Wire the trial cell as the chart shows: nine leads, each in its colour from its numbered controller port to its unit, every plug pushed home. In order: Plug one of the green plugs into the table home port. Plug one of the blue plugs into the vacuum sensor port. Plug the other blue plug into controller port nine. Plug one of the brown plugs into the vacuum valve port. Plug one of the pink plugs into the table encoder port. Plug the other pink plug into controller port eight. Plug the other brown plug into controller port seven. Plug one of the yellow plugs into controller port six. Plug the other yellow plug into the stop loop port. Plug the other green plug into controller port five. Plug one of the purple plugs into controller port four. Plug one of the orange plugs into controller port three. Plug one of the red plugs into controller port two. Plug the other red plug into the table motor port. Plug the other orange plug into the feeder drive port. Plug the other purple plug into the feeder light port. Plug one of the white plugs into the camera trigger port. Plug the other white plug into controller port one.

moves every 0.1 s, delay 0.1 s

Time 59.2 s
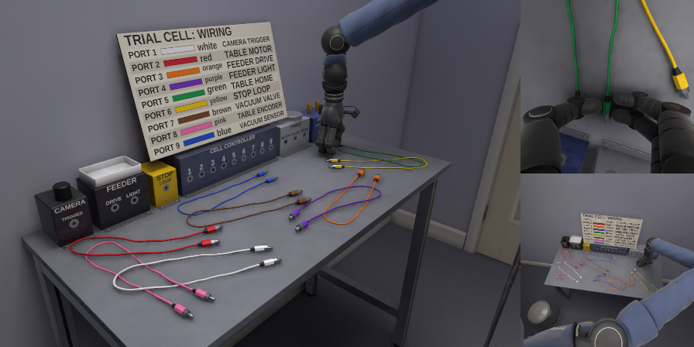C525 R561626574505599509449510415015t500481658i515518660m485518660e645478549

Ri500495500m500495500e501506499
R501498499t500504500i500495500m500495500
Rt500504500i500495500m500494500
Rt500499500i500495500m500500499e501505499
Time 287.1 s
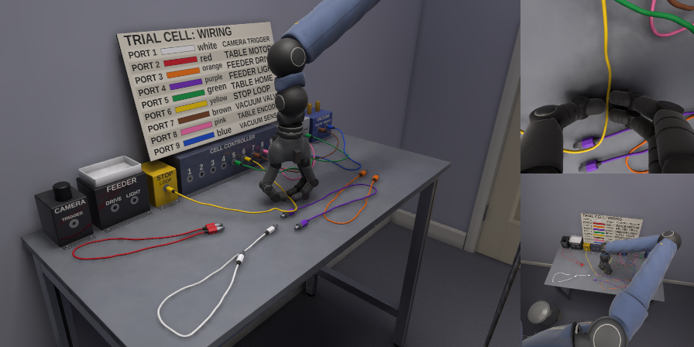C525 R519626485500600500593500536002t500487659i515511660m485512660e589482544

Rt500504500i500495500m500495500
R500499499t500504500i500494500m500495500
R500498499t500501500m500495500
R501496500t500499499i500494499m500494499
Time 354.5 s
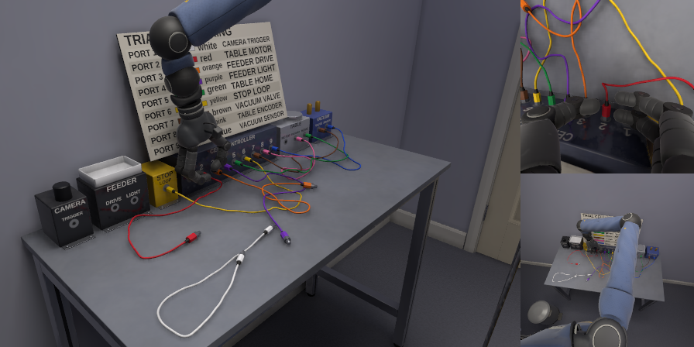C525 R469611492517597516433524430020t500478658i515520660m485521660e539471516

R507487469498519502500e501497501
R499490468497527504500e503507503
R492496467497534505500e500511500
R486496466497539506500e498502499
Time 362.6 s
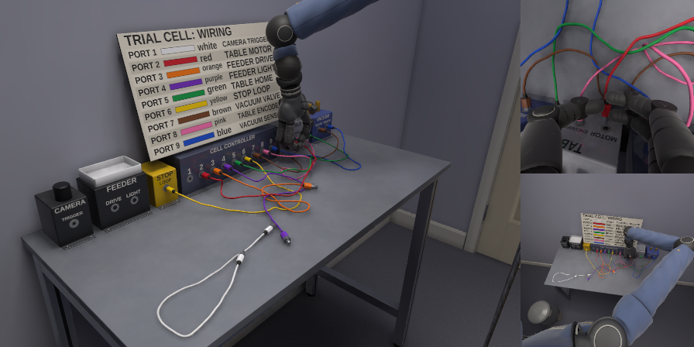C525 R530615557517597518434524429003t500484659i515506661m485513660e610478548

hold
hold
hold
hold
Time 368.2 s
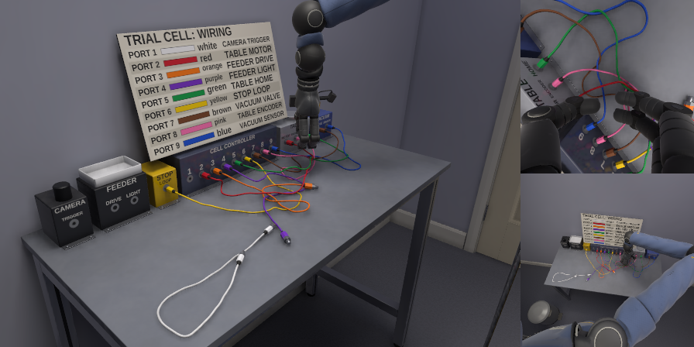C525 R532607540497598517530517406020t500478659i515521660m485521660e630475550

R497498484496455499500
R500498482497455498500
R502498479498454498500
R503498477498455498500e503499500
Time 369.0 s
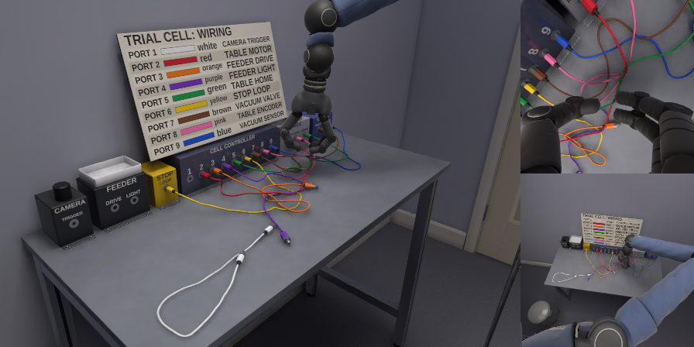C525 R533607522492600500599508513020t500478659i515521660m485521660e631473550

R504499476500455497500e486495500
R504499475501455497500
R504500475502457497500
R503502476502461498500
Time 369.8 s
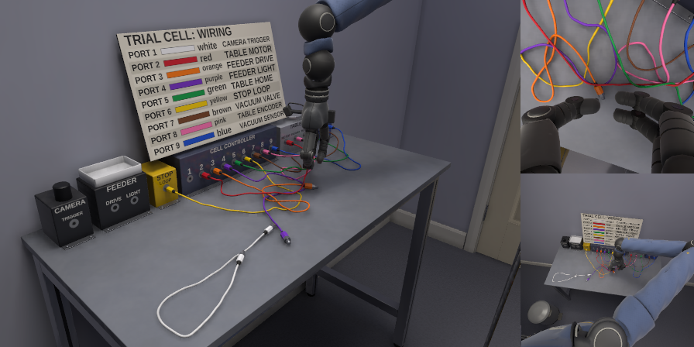C525 R536610503500600500529500596020t500478659i515521660m485521660e619474550

R501505495500497500500
R501503497
hold
hold
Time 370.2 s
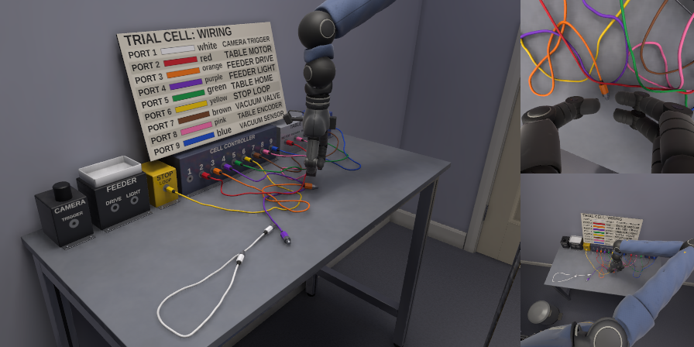C525 R536613502500600500525500597020t500478659i515521660m485521660e618475549

R503503497501493504500i500499500m500499500e514509502
R506507497501486507500
R508508498501485507500
R507508498501486507500
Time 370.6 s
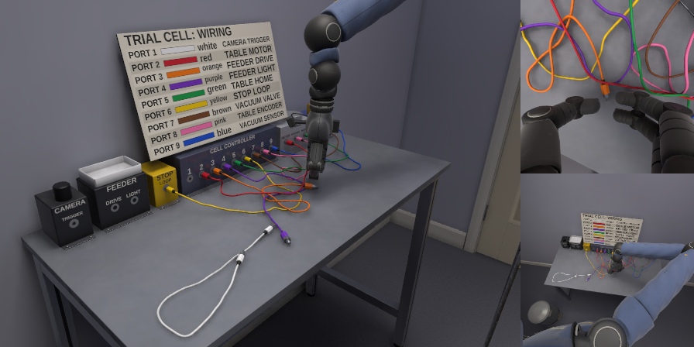C525 R538615501494600501512500599020t500478659i515520660m485520660e625478550

R506510497500487507500
R505509498500490506500
R504509499500493504500
R503509499500496502500
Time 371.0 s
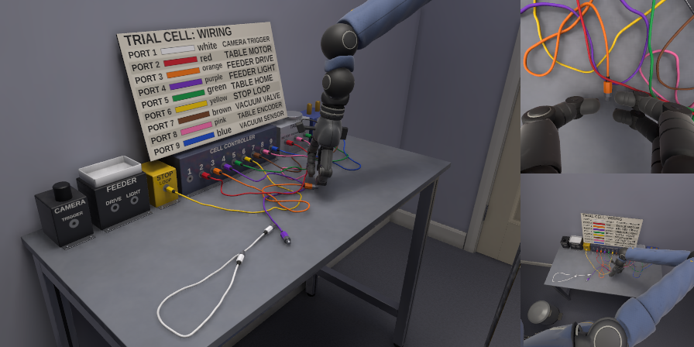C525 R540620501485599500494499600020t500478659i515520660m485520660e633481550

R502509499500498501500
R501509498
R500507498
R500504499
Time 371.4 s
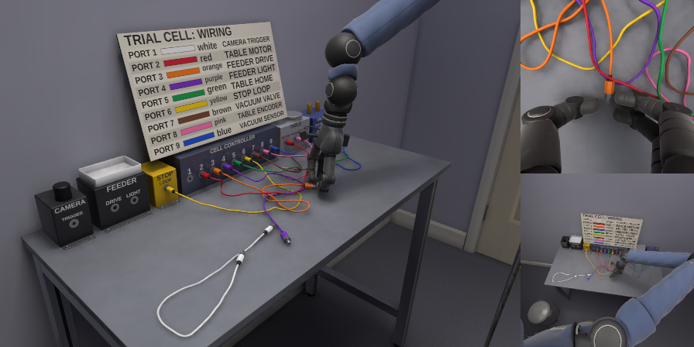C525 R540624500484599499491500600020t500478659i515520660m485520660e632482550

R496501499
R492499498
R488499498m500501500
R486499498
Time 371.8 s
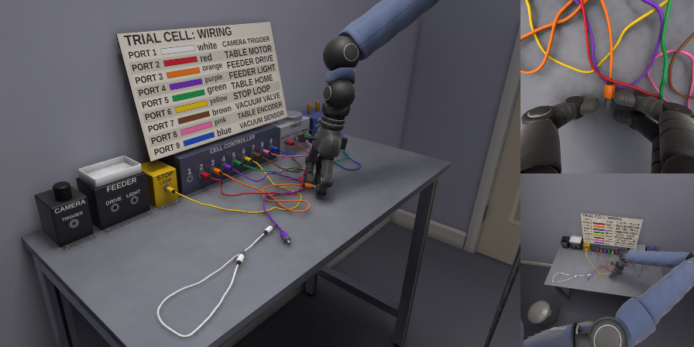C525 R537625500484599499491499600019t500478659i515520660m485519660e629483550

R487499497e485497500
R488499497
R490498498m500501501
R494498499
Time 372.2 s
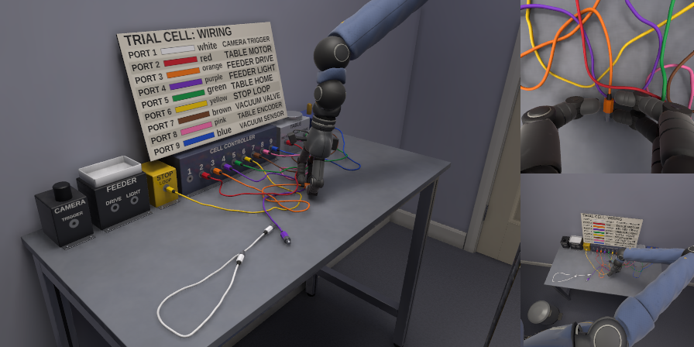C525 R532625500484599499491500600019t500478659i515520660m485520659e623482550

hold
Rm500501501
R500499498
hold
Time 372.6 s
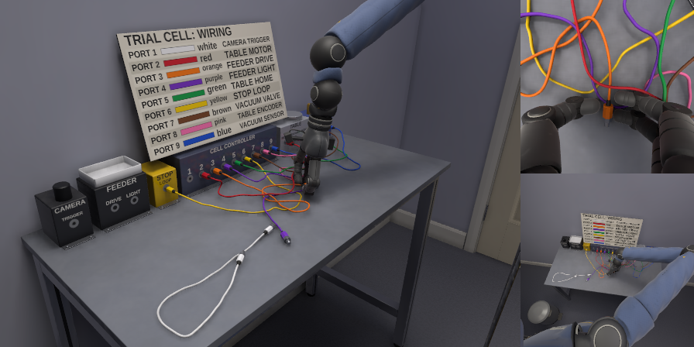C525 R530625500484599499491500600020t500478659i515520660m485520660e622482550

Rt500504500i500496500m500497501
R502499500500501501500t500505500i500495500m500495501
R503498501t500505500i500495500m500495500
Rt500504500i500495500m500495500
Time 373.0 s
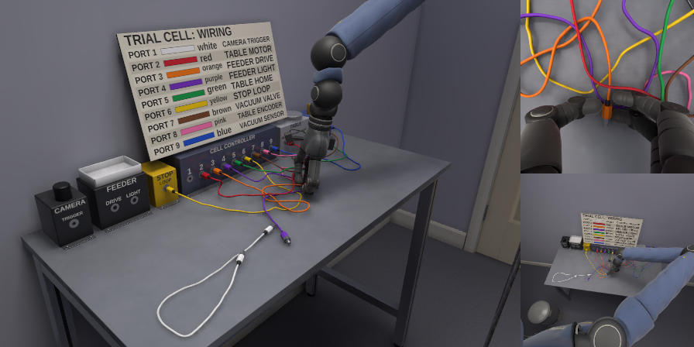C525 R531625500483599499492499600012t500482659i515516660m485516660e623482550

Rt500498500i500495500m500500499
R501499499i500494500
Ri500494499
R501498499i500494499
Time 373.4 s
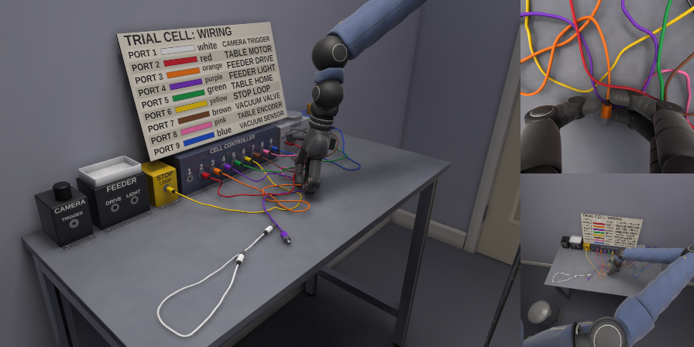C525 R531625500483599499492500600011t500480659i515510661m485516659e624482550

Ri500494500m500500501
Rt500502499i500499499
Rt500509496i500495496m500495498
R500497499t500515492i500490493m500489495
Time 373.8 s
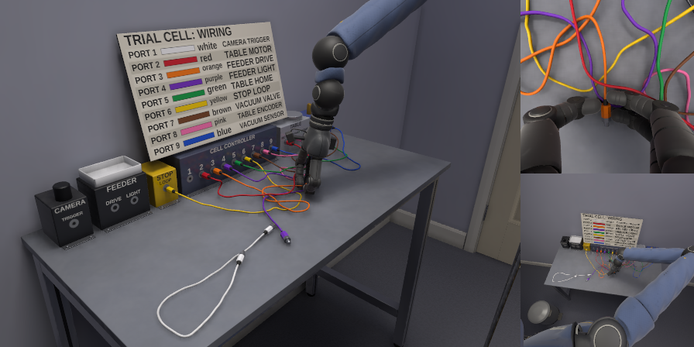C525 R531625500483599499492500600009t500481658i515508660m485516660e624482550

R500495499t500518489i500486491m500486492
R501492498500501498500
R502489497500503496500t500516491m500487493
R504486495500506494500
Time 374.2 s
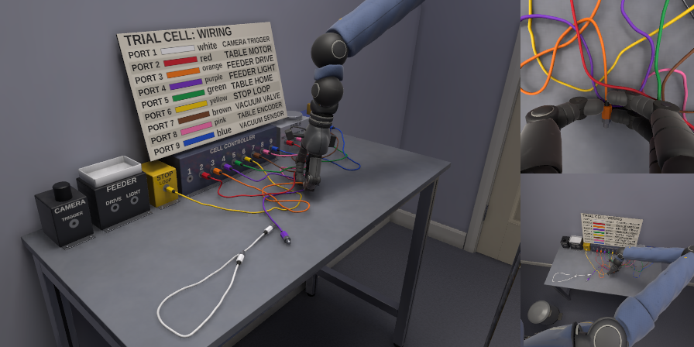C525 R531622500486599499494500600005t500484657i515508660m485515659e623481550

R508483492500510492500
R511481490500514491500
R512482489499516491500
R512487489499514494500
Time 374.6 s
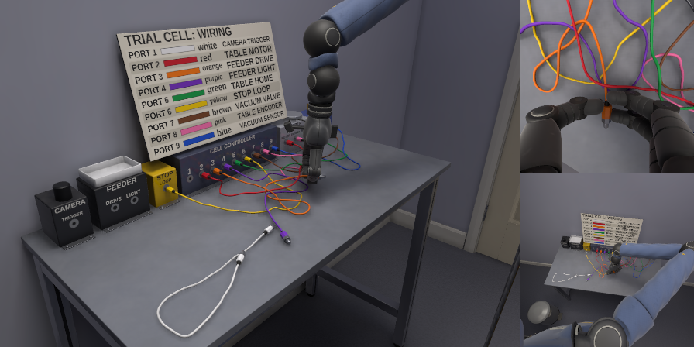C525 R536615497497600500514501599005t500484657i515508660m485515659e617478549

R510492491500511498500
R506496495501506499500
hold
hold
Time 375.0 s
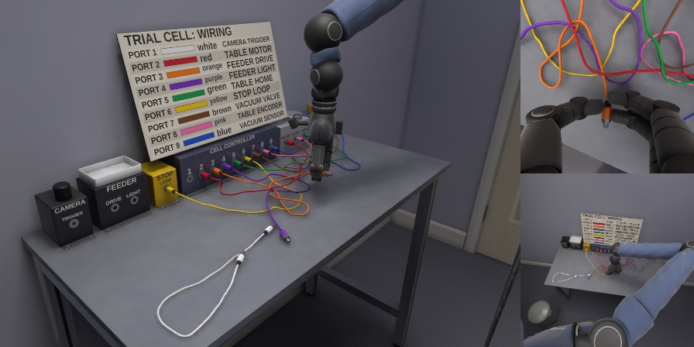C525 R539613495500600500524500597005t500484657i515508660m485515659e617477549

hold
R500496496
R499494492e496497500
R498491486e492496499
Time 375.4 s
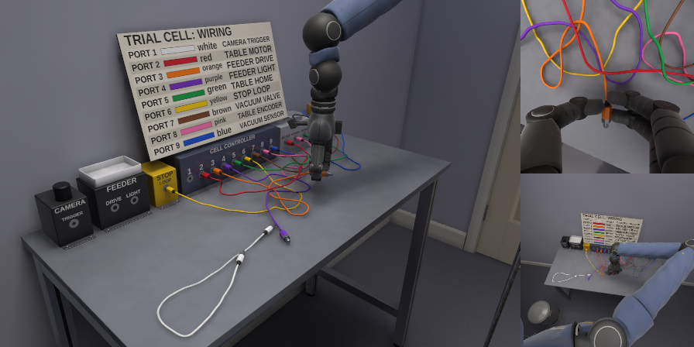C525 R538613493500600500524500597005t500484657i515508660m485515659e616477549

R496489481500501500500e488497499
R492486475500508500500e483496497
R488484471500516500500e475495496
R484487474500523500500
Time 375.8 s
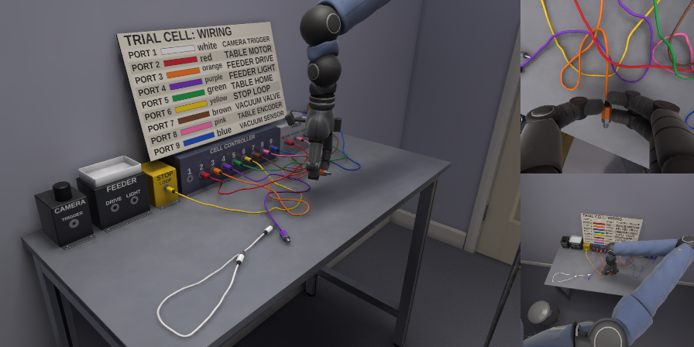C525 R535607483500600500536500593005t500484657i515508660m485515659e607474548

R482490479499528500500
R482493483499531500500
R482493484500532500500e476499494
R480495484500532500500e474499493
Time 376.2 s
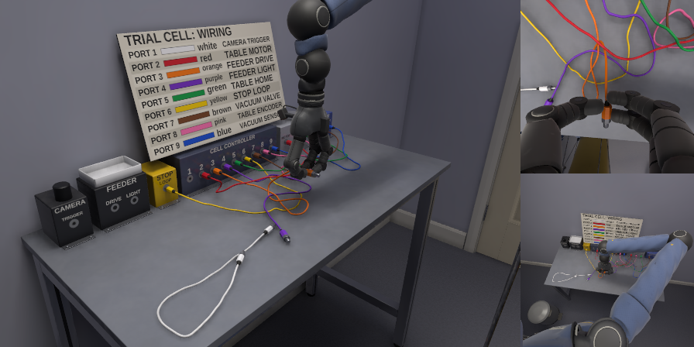C525 R527604476500600500573500568005t500484657i515508660m485515659e595474545

R477496486500533500500e475499493
R476497487500533501500
R477497487500533501500
R477498488500533500500
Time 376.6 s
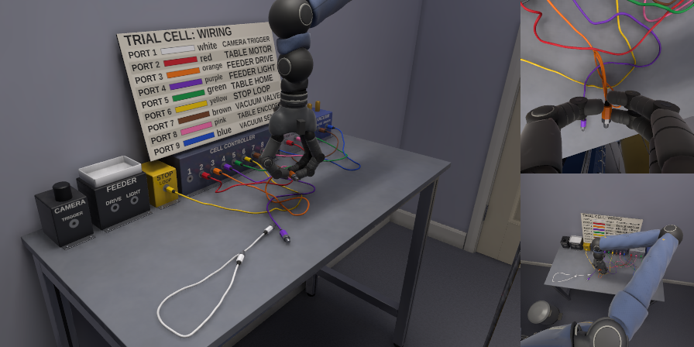C525 R516603470500600500597500524005t500484657i515508660m485515659e584474542

R476498489500533501500
R476499490500533501500
R476498489500533501500
R476498489500533501500e477500491
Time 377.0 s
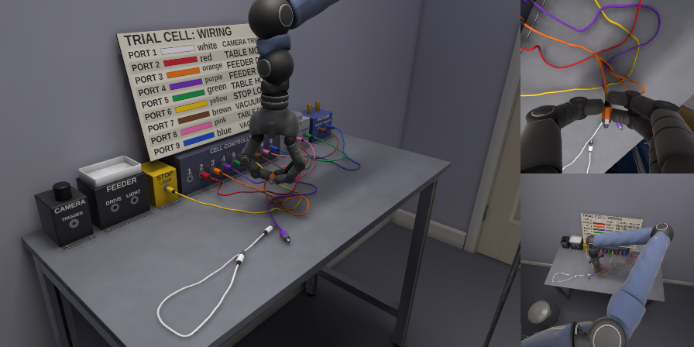C525 R505603466500600500596500473005t500484657i515508660m485515659e574477538

R476499488500533500500
R476498489500533500500
R476499489500533501500
R477500489500533501500
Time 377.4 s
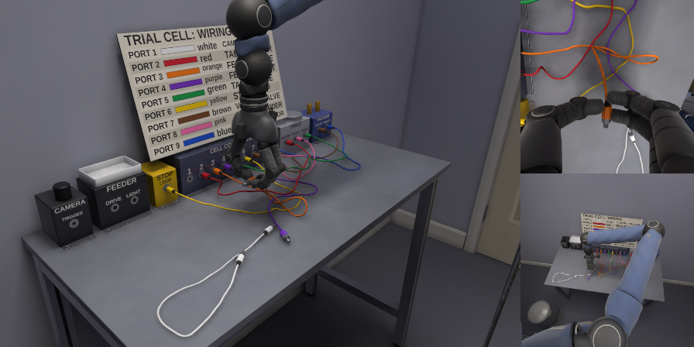C525 R495604461500600500571500430005t500484657i515508660m485515659e564478533

R477499489500533501500e480506489
R477499488500533501500
R476499488500533501500
R476499489500533500500e478499486
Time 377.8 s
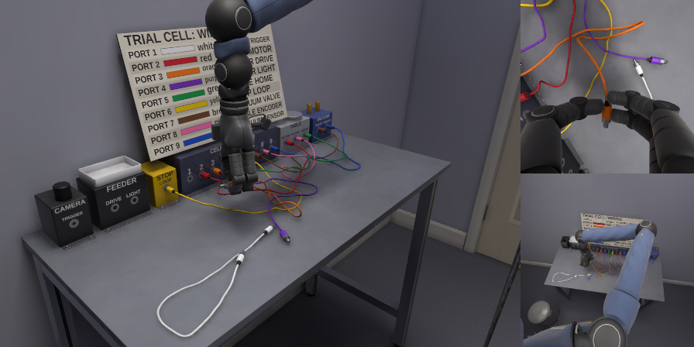C525 R484604457500600500528500404005t500484657i515508660m485515659e556481528

R476500489500534500500e475491484
R476499489500533501500e479497486
R477499489500532501500
R476499490500531501500
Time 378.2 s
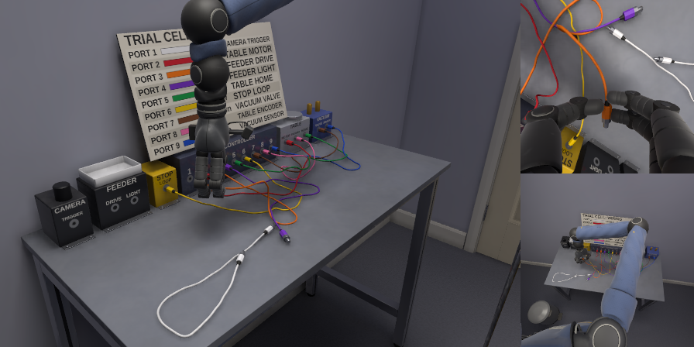C525 R473604453500600500477500403005t500484657i515508660m485515659e546480522

R476500489500529501500
R476501489500528500500e479499483
R474501489501526500500
R465503486501518501500e472498475
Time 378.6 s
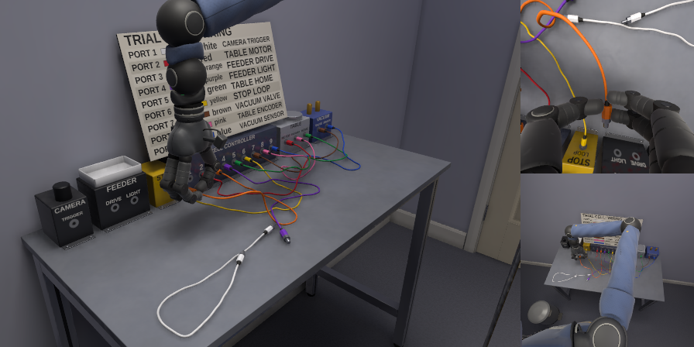C525 R461605448501600500438500421005t500484657i515508660m485515659e537481514

R458508484500509501500e468505470
R454510483e468511467
R457516484e470513466
R462517489
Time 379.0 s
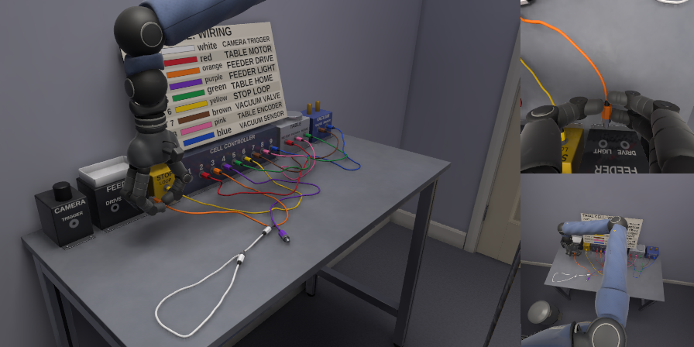C525 R442611441501600500432500427005t500484657i515508660m485515659e523484500

R468516494
R476512502
R482505509
R488501510
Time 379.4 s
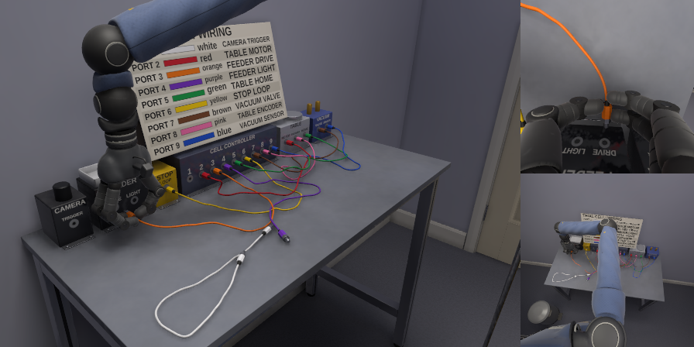C525 R430616442501600500432500426005t500484657i515508660m485515659e517488491

R493500507
R496499504
R497499502
R498499501
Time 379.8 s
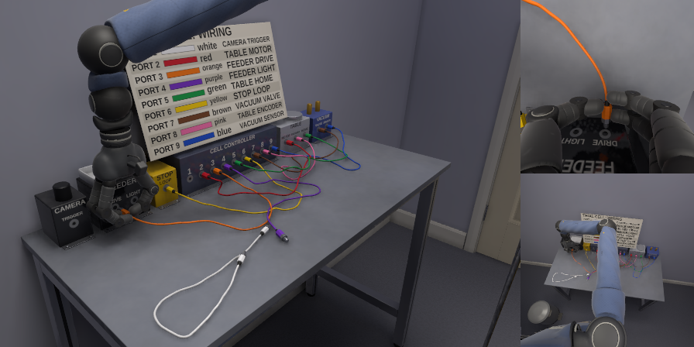C525 R427617445500600500432500426005t500484657i515508660m485515659e517488491

R499499500
hold
hold
R501498499
